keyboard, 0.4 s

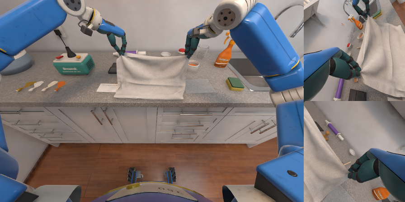R 169 210 470, 0 99 17, -18 -17 97, 0, tips 15 39 125, 22 50 126, 4 45 125. L -148 211 497, 0 98 18, -82 10 -57, 0, tips 13 -44 124, 24 -51 125, 3 -51 125. Base. Head 0 49. Camera 1326, 0 75 66, 100 0 0

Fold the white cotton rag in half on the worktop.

R> a1 r77 w30 i6 q1 L> a2 r78 w14 i5
